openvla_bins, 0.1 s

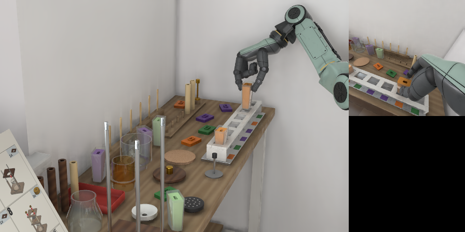R 228 -95 1816, -16 98 -6, -93 -14 34, 12, tips 20 33 148, 21 74 150, 9 54 75, -13 52 68. Base. Camera 681, 1 -94 -35

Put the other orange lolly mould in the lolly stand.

128 129 128 128 128 128 0 128 128 128 128 128 128 128 128 128 128 128 128 128 128 128
